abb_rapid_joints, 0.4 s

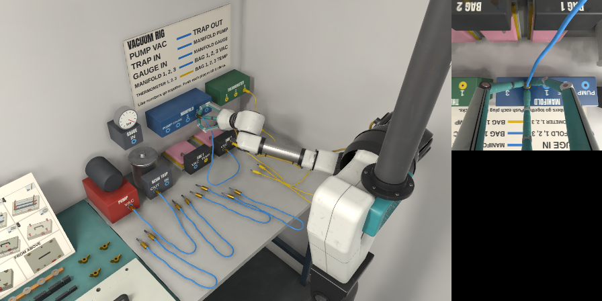R joints 21 31 -27 89 -6 -37 -13, 791 -337 194, 92 -6 -38, 24 85 47, 16, tips 0 -13 198, 13 7 198, -12 8 197. Torso joints 533. Base. Camera -149 555 1101, 51 -57 -64, -74 -67 0
MoveAbsJ [21.3,31.2,-27.5,88.7,-6.4,-37.1,-12.8], vmax, fine, tool0;
g_MoveTo 15.5;
Set_thumb [0.0,-13.0,197.7];
Set_index [13.4,7.4,198.5];
Set_middle [-11.8,7.7,197.3];
Set_torso [532.9];
Set_base [0.0,0.0,0.0];

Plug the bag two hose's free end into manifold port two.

MoveAbsJ [17.8,41.9,-28.1,103.1,5.3,-46.0,-14.6], vmax, fine, tool0;
g_MoveTo 19.0;
Set_thumb [0.0,-15.8,197.6];
Set_index [15.9,8.7,198.5];
Set_middle [-13.8,8.7,198.3];
Set_base [0.1,0.0,0.0];
